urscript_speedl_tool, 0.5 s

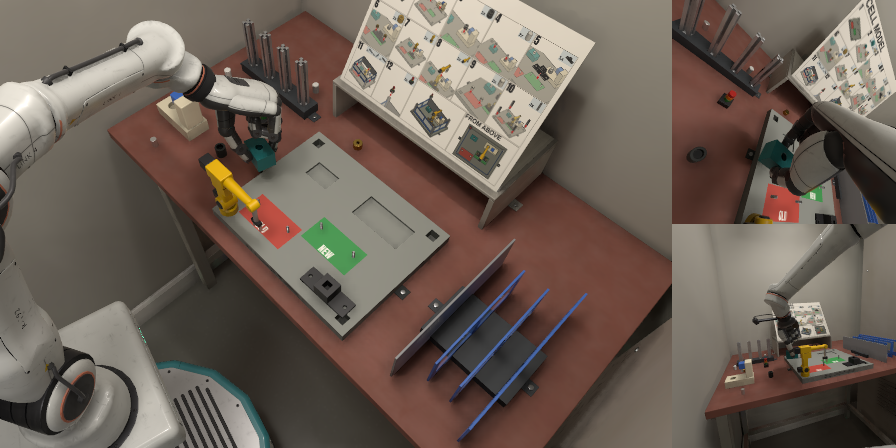R -150 852 713, 12 96 -24, 87 2 50, 19, tips 21 38 176, 22 93 178, 9 64 89, -15 60 80, -31 59 72. Base. Camera 956, 0 85 53, 100 0 0

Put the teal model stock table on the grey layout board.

speedl(in_tool([-0.105, 0.177, 0.073, -0.12, 0.00, -0.41]), a=5)
rq_move(249)
set_thumb([0.000, 0.000, 0.000])
set_index([0.000, 0.000, 0.000])
set_middle([0.000, 0.000, 0.000])
set_ring([0.000, 0.000, 0.000])
set_little([0.000, 0.000, 0.000])
set_base([0.000, 0.000, 0.000])
